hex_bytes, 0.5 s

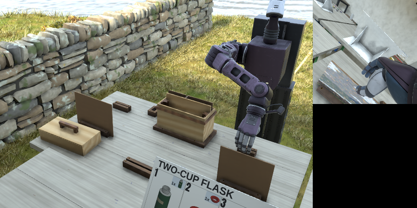R 330 676 886, -4 100 -7, -52 -8 -85, 31, tips 12 17 104, 18 61 106, 3 61 105, -10 62 102, -23 63 92. Base. Camera 893, 0 49 87, 100 -1 0

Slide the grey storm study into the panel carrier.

7FC7E98C78008008009E1800800800800800800800800800800800800800800800800800800
